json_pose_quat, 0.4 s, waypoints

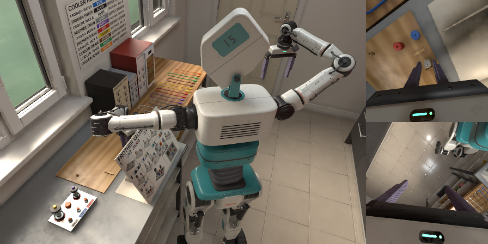R 330 -344 417, 0 0 -100, 0 100 0, 128. L 299 486 40, 0 0 -100, -79 -61 0, 37. Base. Camera -815 407 1156, 74 -16 -65, -19 -98 3
{"right": {"position": [0.330, -0.344, 0.417], "rotation": [0.000, 0.000, -1.000, 0.000], "gripper": 0.128}, "left": {"position": [0.299, 0.486, 0.040], "rotation": [0.000, -0.897, 0.443, 0.001], "gripper": 0.037}, "base": [0.000, 0.000, 0.000]}

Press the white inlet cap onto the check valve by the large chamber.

{"right": {"position": [0.330, -0.345, 0.417]}, "left": {"position": [0.299, 0.486, 0.027], "rotation": [0.001, -0.897, 0.443, 0.000]}}
